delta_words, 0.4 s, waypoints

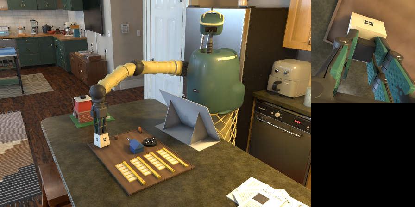R -316 681 1352, 0 100 0, 71 0 -70, 26. Base. Camera 797, 0 36 93, 100 0 0

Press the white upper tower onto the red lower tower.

R right 1 up 19 away 1 tipaway 0 close 26 B500500500
